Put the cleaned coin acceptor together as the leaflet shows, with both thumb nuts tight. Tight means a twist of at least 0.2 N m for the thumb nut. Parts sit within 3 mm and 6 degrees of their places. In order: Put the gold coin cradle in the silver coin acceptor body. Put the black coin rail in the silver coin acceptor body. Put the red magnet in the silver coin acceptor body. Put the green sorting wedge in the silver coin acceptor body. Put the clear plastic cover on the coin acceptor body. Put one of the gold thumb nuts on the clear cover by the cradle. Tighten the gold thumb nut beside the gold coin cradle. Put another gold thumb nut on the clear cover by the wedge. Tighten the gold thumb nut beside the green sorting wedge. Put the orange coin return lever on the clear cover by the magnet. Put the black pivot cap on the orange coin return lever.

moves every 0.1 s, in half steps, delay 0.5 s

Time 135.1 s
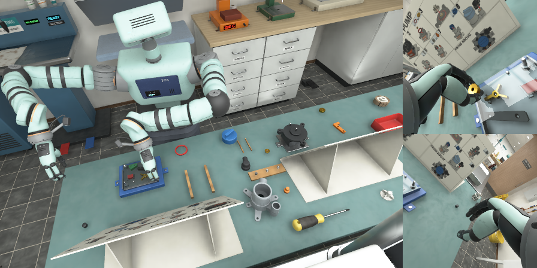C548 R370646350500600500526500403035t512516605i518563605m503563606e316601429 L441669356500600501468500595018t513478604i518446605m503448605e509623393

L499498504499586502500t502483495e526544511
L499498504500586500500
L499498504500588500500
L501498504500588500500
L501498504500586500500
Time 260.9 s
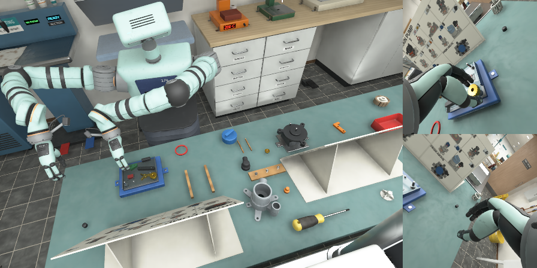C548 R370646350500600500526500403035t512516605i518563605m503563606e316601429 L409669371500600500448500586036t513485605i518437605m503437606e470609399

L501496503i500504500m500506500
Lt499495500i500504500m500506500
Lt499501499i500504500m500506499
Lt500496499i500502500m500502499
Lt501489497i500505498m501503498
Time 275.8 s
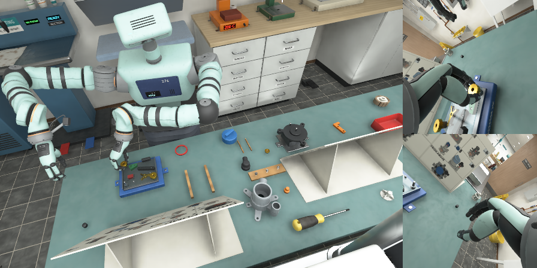C548 R370646350500600500526500403035t512516605i518563605m503563606e316602429 L409669371501600500562499578017t512478604i518447605m504449605e497628392

L502498505499586502500
L502498505500586500500
L504498506498586499500
L504498506498588499500
L502498505500584500500
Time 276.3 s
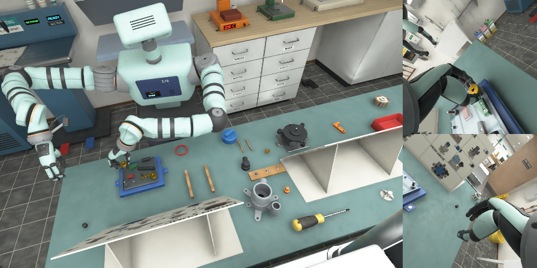C548 R370646350500600500526500403035t512516605i518563605m503563606e316602429 L409669371500600500599499516017t512478604i518447605m504449605e501638393

L502498505500570500500
L504498506498554499500
L502498505498532499500
hold
Lt503484495m500503499
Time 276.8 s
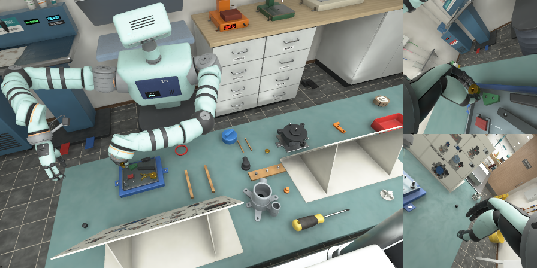C548 R370646350500600500526500403035t512516605i518563605m503563606e316601429 L409669371500600501575500433017t512478604i518447605m504449605e485638394

hold
Lt502488497i499508497m500502499
Lt501496499i500503499m500501499
Lt500501500i500499500m500499500
Lt500501500i500499500
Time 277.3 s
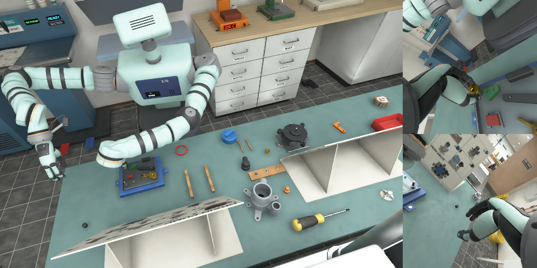C548 R370646350500600500526500403035t512516605i518563605m503563606e316601429 L409669371500600500560501420017t512478604i518448605m504449605e477635395

Lt500501500i500498500m500498500
Lt500502500i500497500m500497500
Lt500505500i500493500m500492500
Lt501506500i500492500m500491500
L503496503t501503500m500493501
Lt501500500m500496501
L503496503500496500500t500499500
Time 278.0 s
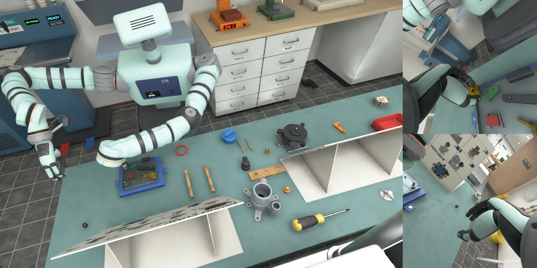C548 R370646350500600500526500403035t512516605i518563605m503563606e316601429 L409669371500600500560500420023t512481604i518445605m504447604e477635395

L503496503500476500500
L501498503500450500500
L504498501500426500500
L504496501499410502500
L502496501499404502500
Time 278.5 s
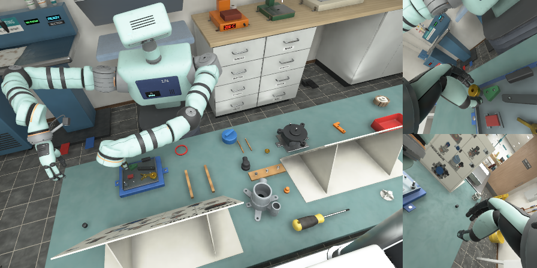C548 R370646350500600500526500403035t512516605i518563605m503563606e316601429 L409669371500600500561500421035t513485604i518437605m503438605e477635395

L502496501499404502500
L499496502499404502500e543482498
L499496502499404502500
L502496501499404502500
L502496501501404503500
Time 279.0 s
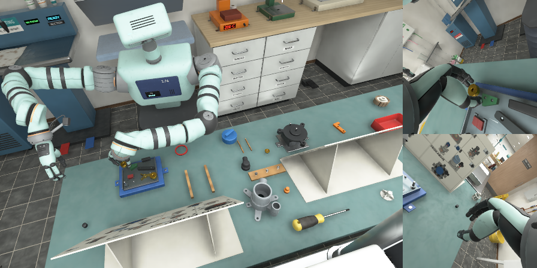C548 R370646350500600500526500403035t512516605i518563605m503563606e316601429 L409669371501600500598499479035t513485604i518437605m504437605e496639393

L501496503502404501500
L501496503500402500500
L502496501498402499500
L501496503498402499500
L503496503501404498500
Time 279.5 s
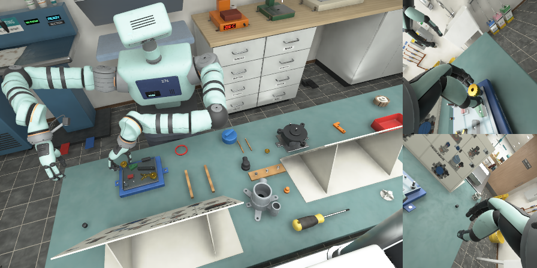C548 R370646350500600500526500403035t512516605i518563605m503563606e316601429 L409669371501600500576499565035t513485604i518437605m504437605e501629392

L503496503501406498500
L503494503499418497500
L503494503499436497500e441486524
L503496503500466500500
L501498503500490500500
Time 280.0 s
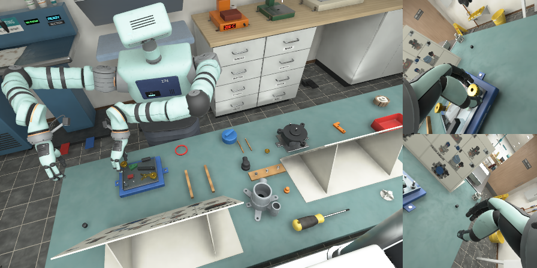C548 R370646350500600500526500403035t512516605i518563605m503563606e316601429 L409669371499600501494499600035t513485604i518437605m504437605e482614395

L503496503
Lt500497500i500502500m500503500
Lt500495500i500504500m500505500
Li500504500m500505500
Lt500496500i500504500m500505500
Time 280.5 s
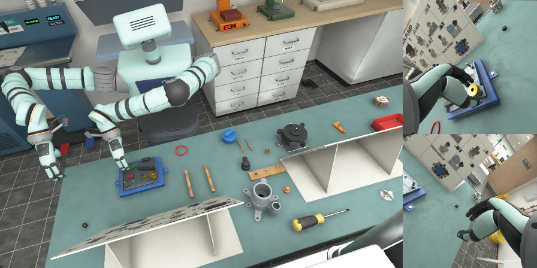C548 R370646350500600500526500403035t512516605i518563605m503563606e316602429 L409669370500600500448500586035t513485604i518437605m504437605e470608399

Lt500497500i500504500m500505500
Lt500497500i500504500m500505500
Lt500501500i500504500m500506500
Li500504500m500506500
L501498503500504500500t500497500i500501500m500501499
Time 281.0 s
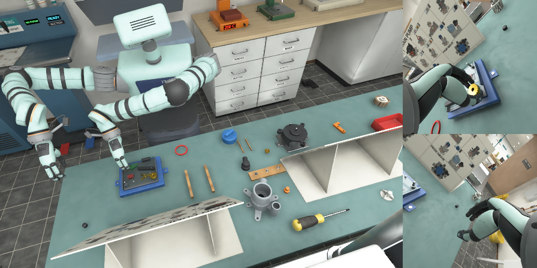C548 R370646350500600500526500403035t512516605i518563605m503563606e316602429 L409669371500600500449500586025t513480604i518441605m504443605e470608399

L501498503500522500500t500490498i500504498m500502498
L501496503500542500500t501484496i499508497m500504497
L501496503500564500500t501484496i499510497m500506498
L502498501500580500500t500491497i500507498m500504498
L500496500501584503500t500490497
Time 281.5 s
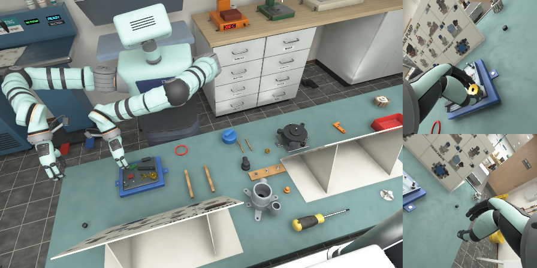C548 R370646350500600500526500403035t512516605i518563605m503563606e316602429 L409669370500600500450500586021t513480604i518445605m503448606e470608399

L499496502501586503500t500488497i500508498m501504498
L501498503500586500500t501486496i499509497m501505498
L501498503500586500500t501485496
L501498503499586502500
L501498503499586502500
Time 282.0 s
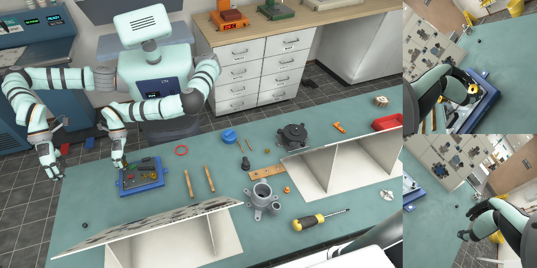C548 R370646350500600500526500403035t512516605i518563605m503563606e316602429 L409669371500600501509499600018t513478604i518446605m503448605e486618393

L501498504500586500500
L501498504500586500500e502542505
L501498504500586500500
L502498505500588500500
L502498505500588500500
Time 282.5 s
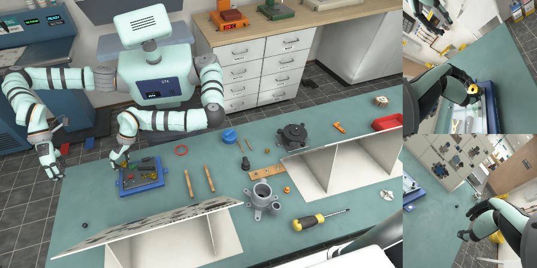C548 R370646350500600500526500403035t512516605i518563605m503563606e316602429 L409669371500600500580500561018t513478604i517446605m503448605e501633392

L501498504500586500500
L502498505500586500500
L502498505500584500500
L501496504498572499500
L502496505498556499500
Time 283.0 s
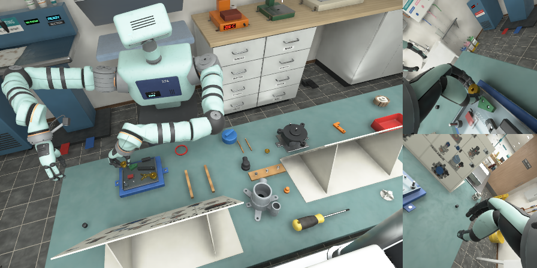C548 R370646350500600500526500403035t512516605i518563605m503563606e316602429 L409669371501600500598499483018t512477604i517446605m503448605e497640393

L502498505498532499500
hold
Lm500503499
hold
Lt501488497i500506498
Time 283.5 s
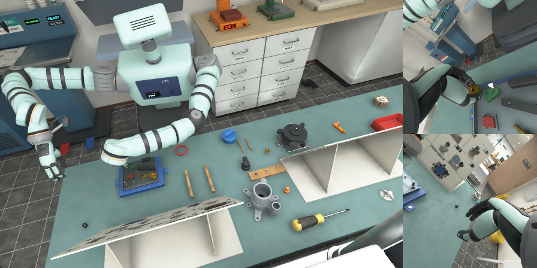C548 R370646350500600500526500403035t512516605i518563605m503563606e316602429 L409669371499600501564501423018t513478604i517446605m503449605e479636395

Lt500496499i500502499m500501499
Lt500501500i500499500m500499500
Lt500501500i500499500
Lt500501500i500498500m500498500
Lt500502500i500497500m500497500
Lt500505500i500494500m500492500
Lt500506500i500494501m500491501
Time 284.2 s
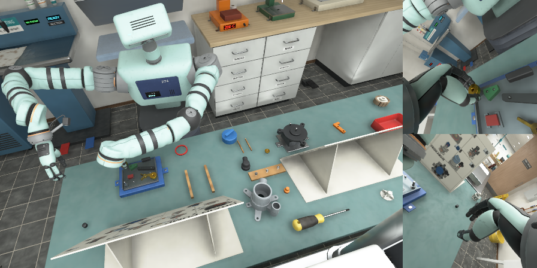C548 R370646350500600500526500403035t512516605i518563605m503563606e316602429 L409669371500600500560500420020t513479604i517446604m503448605e477636395

Lt500503500m500493500
hold
L503496503500496500500t500499500i500499500
L503496503500476500500i500499500m500499500
L502496501500450500500
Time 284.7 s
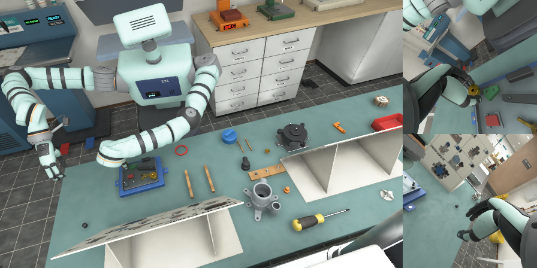C548 R370646350500600500526500403035t512516605i518563605m503563606e316602429 L409669371500600500560500420031t512484604i517440605m503441605e477636395

L504496501500426500500
L503496503500412500500
L501498503499406502500
L502498501499402502500
L502496501499402502500
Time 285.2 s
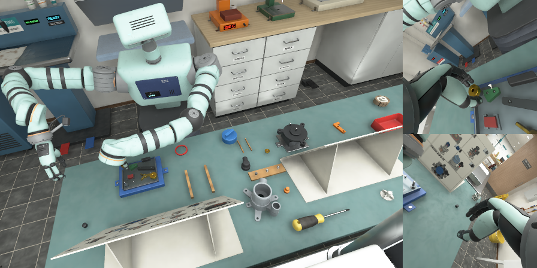C548 R370646350500600500526500403035t512516605i518563605m503563606e316602429 L409669371501600500574499433035t513485604i518437605m503437605e483638394

L501496503499404502500e524470498
L501496503499404502500
L502496501499404502500
L502498501499404502500
L501496503500404500500
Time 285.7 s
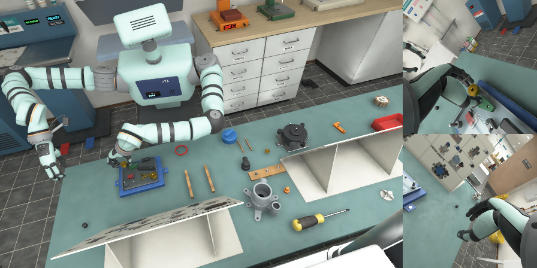C548 R370646350500600500526500403035t512516605i518563605m503563606e316602429 L409669371501600500597499525035t513485604i518437605m503437605e501636392

L501494503500402500500
L502496501500402500500
L504496501501402498500
L505496504499406497500
L502494505499420497500
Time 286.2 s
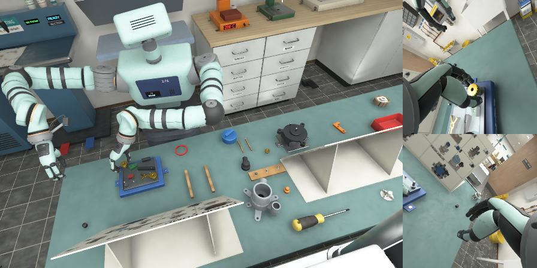C548 R370646350500600500526500403035t512516605i518563605m503563606e316602429 L409669371500600501547499588035t513485604i518437605m503437605e495624392

L502494505501438498500e438484525
L503496503501464498500
hold
hold
Lt500497500i500503500m500502500
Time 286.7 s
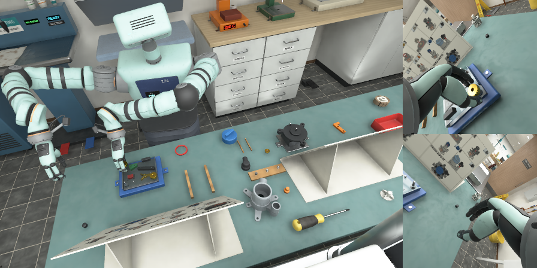C548 R370646350500600500526500403035t512516605i518563605m503563606e316602429 L409669371500600500457500590035t513485604i518437605m503437605e474609398

Lt500495500i500505500m500504500
Lt500495500i500505500m500504500
Lt500496500i500505500m500504500
Lt500496500i500505500m500504500
Lt500496500i500505500m500504500
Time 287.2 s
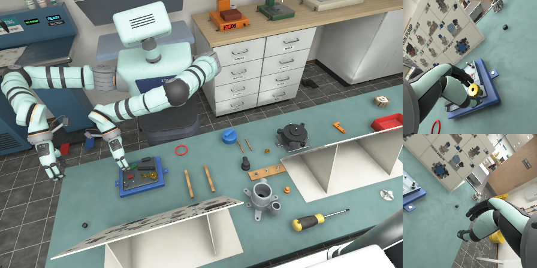C548 R370646350500600500526500403035t512516605i518563605m503563606e316601429 L409669371500600500448500586032t513483604i517439605m503438605e470608400

L501496503499504502500t500501500i500501500m500504500
L501496503499522502500m500504501
L501498503500544500500m500504501
L502498501500564500500t500496499i500504499m500500499e559546472
L502498501500578500500t501489498i500508498m500502498
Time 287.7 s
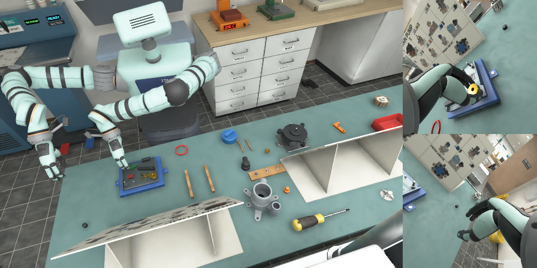C548 R370646350500600500526500403035t512516605i518563605m503563606e316601429 L409669371500600500448500586022t513479605i518444606m503444605e469608400

L501498503500584500500t501483496i500511497m501503498
L501496503499586502500t501483495i500511496m501504498
L501496503499588502500t501483495i499511496
L499498502500586500500
L499498502500586500500m500504499
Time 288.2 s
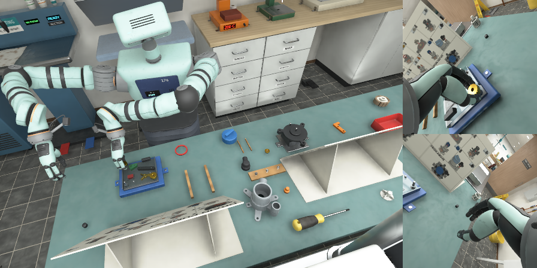C548 R370646350500600500526500403035t512516605i518563605m503563606e316601429 L409669371500600501493499600020t513479604i518446605m503447605e482616394

L501496503501586503500
L501496504501586503500
L501498504500586500500
L501498504500586500500e486536504
L501496504500586500500
